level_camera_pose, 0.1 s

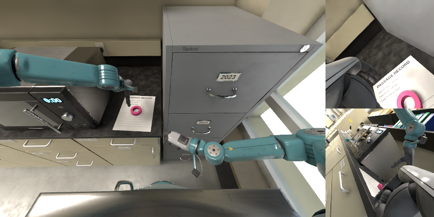R 13 515 213, -48 83 30, -70 -57 43, 0, tips 21 44 81, 17 48 125, 6 43 75. L -173 416 416, 0 100 -1, 1 -1 -100, 85, tips 15 3 125, 21 -97 125, 4 -97 125. Camera 1449, 0 78 63, 100 0 0
R503629303452583530430443543000t500500500i500500500m500500500 L457604354500600499501499400085t500500500i500500500m500500500

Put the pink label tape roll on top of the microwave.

R503629303451582530430443543000 L458606356500600500502500400086m500499500
